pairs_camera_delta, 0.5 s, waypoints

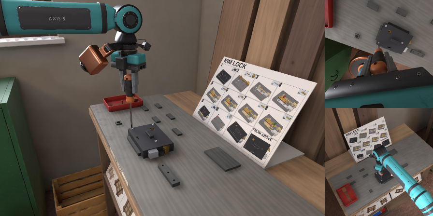R -112 -67 804, 0 91 41, 87 20 -45, 33. Camera 478, 0 -91 -41

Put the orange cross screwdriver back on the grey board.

position x=+0 y=-13 z=-5 rotation rx=-0.1 ry=+0.0 rz=+0.0 grip=-10
